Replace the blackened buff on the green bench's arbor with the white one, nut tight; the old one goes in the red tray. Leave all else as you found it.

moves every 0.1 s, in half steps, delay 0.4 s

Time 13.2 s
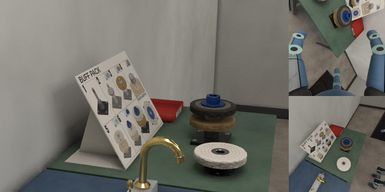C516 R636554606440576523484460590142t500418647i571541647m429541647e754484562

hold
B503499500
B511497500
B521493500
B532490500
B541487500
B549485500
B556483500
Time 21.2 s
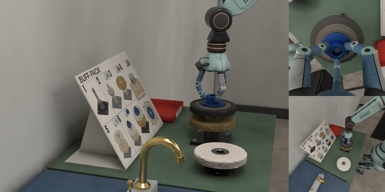C516 R561605627500600500458500591037t500474646i523514646m477513646e632490632

R501498498502398501500
R501498498502396501500
R501498498501396498500
R502498499501396498500
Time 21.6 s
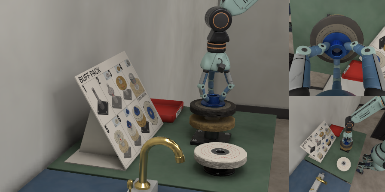C516 R561605628500600500410500544037t500473646i522514646m477513646e632490633

R502498499500396500500
R502498499502398501500
R502498499502396501500i475482484m528486484
R502498499500396500500
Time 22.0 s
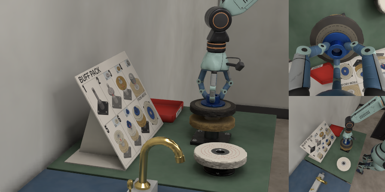C516 R561605627500600500409500458037t500473646i522514646m477513646e632490633

R502498499500396500500
R502498499502396501500
R502498499502396499500
R502498501502396499500
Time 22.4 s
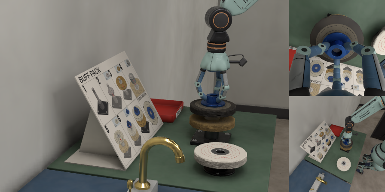C516 R561605627500600500465500406037t500473646i522514646m477513646e632490632

R502498501500396500500
R502498501500404500500
R502498501500438500500
hold
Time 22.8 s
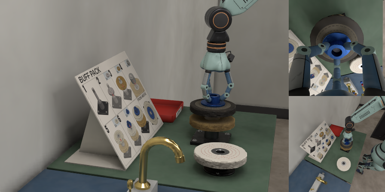C516 R561605627500600500541500409037t500473646i523513646m478513646e632490632

hold
hold
R502498501500502500500t500511496i486491494m514492494
R500498500500504500500t500501500i499500500m501500500
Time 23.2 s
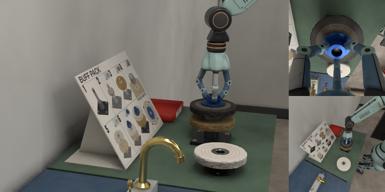C516 R561605627500600499584500445037t500473646i523513646m478513646e632490633

R500498500500510500500t500498500i502501500m498501500
R500498500500518500500t500496500i503502500m496502500
R500500500500534500500t500490500i508505500m490505500
R500500500500552500500t500489500i509506500m490505500
R500500500500574500500t500493500i507504500m493504500
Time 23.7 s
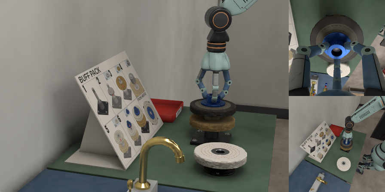C516 R561605627500600500583500444038t500472646i524513646m477514646e632490633

R500500500500594500500t500498500
R500500500500602500500m499500500
R500500500500604500500
R500500500498604501500
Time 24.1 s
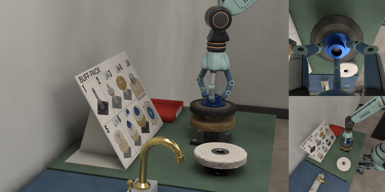C516 R561605627500600500566500425055t500463646i530518646m470518646e632490633

R500500500498604501500
R500500500500604500500
R500500500500604500500
R500500500498604499500
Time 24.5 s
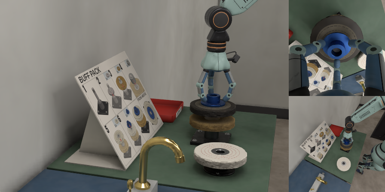C516 R561605627500600500498500400061t500461646i534519646m467519646e632490632

R500500500498604499500
R500500500500602500500
R500500500499604502500
R500500500499604502500
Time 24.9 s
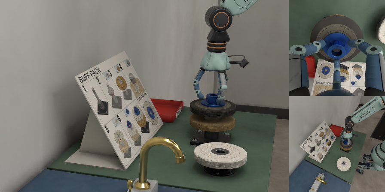C516 R561605627500600500428500431061t500461646i534519646m466519646e632490632

R500500500498604499500
R500500500498604499500
R500500500500604500500
R500500500499604502500
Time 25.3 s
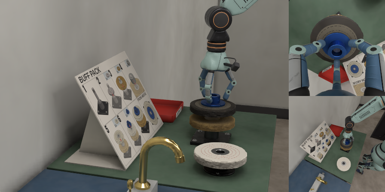C516 R561605627500600500400500502061t500461646i534519646m466519646e632490632

R500500500499602502500
R500500500498604499500
R500500500498604499500
R500500500500604500500
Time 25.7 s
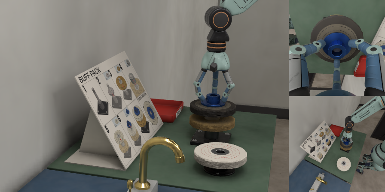C516 R561605627500600500432500573061t500461646i534519646m466519646e632490632

R500500500500602500500
R500500500499604502500
R500500500499604502500
R500500500500604500500
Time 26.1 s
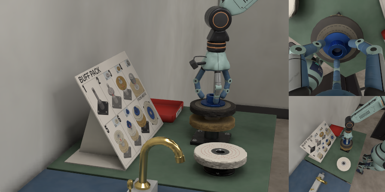C516 R561605627500600500504500600061t500461646i534519646m466519646e632490633

R500500500500596500500
R500500500500560500500
hold
hold
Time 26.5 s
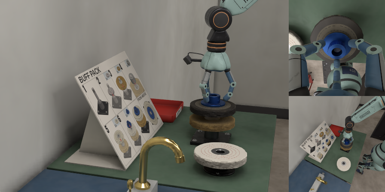C516 R561605627500600500573500568061t500461646i534519646m466519646e632490633

R498500499500500500500
hold
R501500498t500505500i495497500m505497500
R502500501500498500500t500512500i490494500m510494500
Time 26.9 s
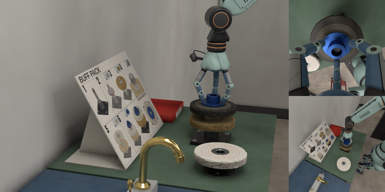C516 R561605627500600500596500528061t500461646i534519646m466519646e632490632

R500500500500494500500m510494500
R500500500500490500500t500511500i490495500m509495500
R500500500500482500500t500505499i493496498m507496498
R500500500500466500500t500513494i483490492m517491492
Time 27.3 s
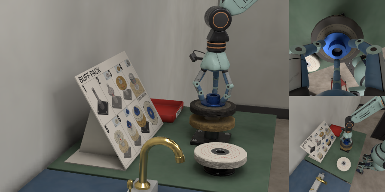C516 R561605627500600500596500528060t500462646i533519646m467519646e632490632

R500500500500448500500t500518491i477486487m523487487
R500498500500426500500t500514494i483489491m517491491
R500498500500406500500t500515494i482488491m519490491
R500498500500398500500t500518492i478485488m523488488
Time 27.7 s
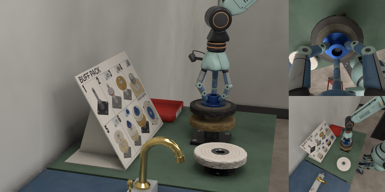C516 R561605627500600500593500536039t500473647i524515647m476513647e632490632

R500498500502394501500t500520491i476484486m526486486
R500498500502394501500t500521490i474483484m527486484
R501498498500394500500
R500498500501396498500
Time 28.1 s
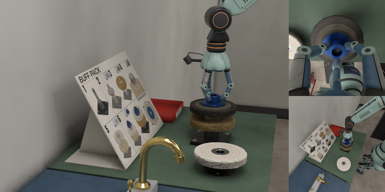C516 R561605627500600500562500579037t500474646i523514646m477513646e632490633

R500498500502394499500
R501498498500394500500
R500498500500394500500
R500498500500394500500
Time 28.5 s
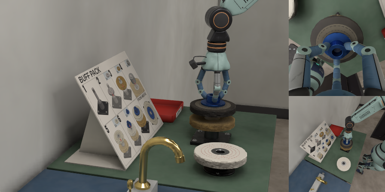C516 R561605627500600500487500599036t500474645i523514646m477513646e632490632

R499498498500396500500
R499498498502394501500
R501498498502396501500i475482485
R501498498502396499500
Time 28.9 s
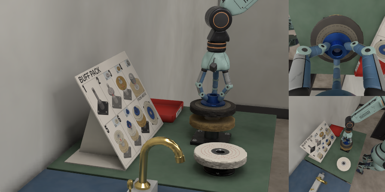C516 R561605627500600500420500560036t500474645i523514646m477513646e632490633

R501498498501396498500
R501498498500396500500
R501498498500394500500
R501498498502394501500
